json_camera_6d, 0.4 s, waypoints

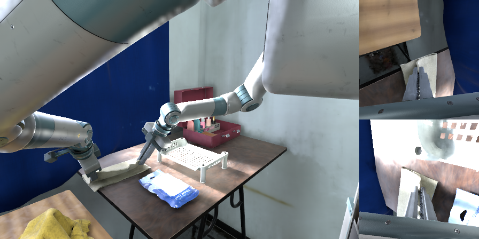R -166 178 927, -51 77 38, 62 64 -46, 6. L -318 208 794, -11 65 75, -62 -63 46, 3. Base. Camera 461, 1 -96 -27
{"right": {"position": [-0.166, 0.178, 0.927], "rotation": [0.594, 0.000, 0.804, 0.620, 0.637, -0.458], "gripper": 0.006}, "left": {"position": [-0.318, 0.208, 0.794], "rotation": [-0.776, 0.412, -0.477, -0.621, -0.634, 0.462], "gripper": 0.003}, "base": [0.000, 0.000, 0.000]}

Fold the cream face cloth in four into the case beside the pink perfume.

{"right": {"position": [-0.166, 0.178, 0.927], "rotation": [0.594, 0.000, 0.805, 0.620, 0.637, -0.458], "gripper": 0.028}, "left": {"position": [-0.318, 0.208, 0.794], "rotation": [-0.776, 0.411, -0.478, -0.620, -0.633, 0.463], "gripper": 0.020}, "base": [0.000, 0.000, 0.000]}
